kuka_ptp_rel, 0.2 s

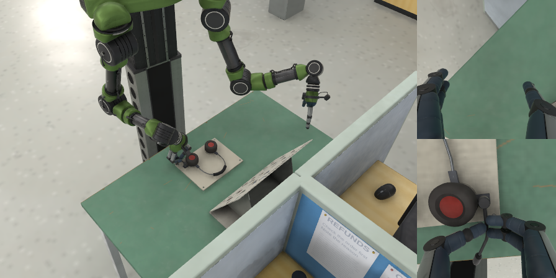R joints -15 -25 127 40 -96 102, 282 -96 876, 0 0 -100, 16 -99 0, 0, tips 0 -9 128, 12 8 130, -12 7 130. L joints 52 14 100 43 -108 106, 416 535 944, 0 0 -100, 78 -62 0, 126, tips 0 75 145, 12 -74 146, -12 -74 147. Torso joints 677. Base. Camera 1346 -614 2307, -57 36 -74, 53 85 0

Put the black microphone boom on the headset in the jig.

R: PTP_REL {A1 0.12, A2 -0.04, A3 -0.19, A4 0.00, A5 0.10, A6 -0.23}
